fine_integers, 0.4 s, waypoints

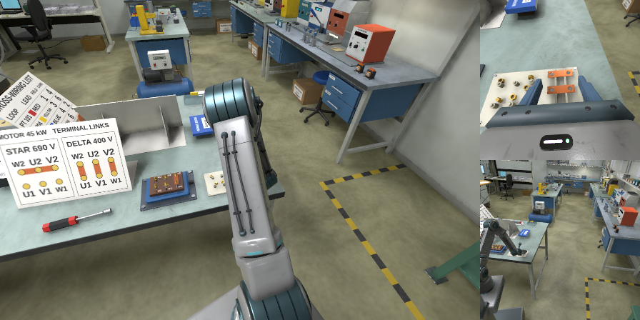R 552 -260 49, 78 -20 -59, -26 -97 -1, 70. Base. Camera -5 108 722, 63 -38 -68, -51 -86 0
55150,-25962,4864,26848,-3635,13620,6973,0,0,0

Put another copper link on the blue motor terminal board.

55182,-25930,2616,26864,-3611,13604,6973,-12,-1,-3
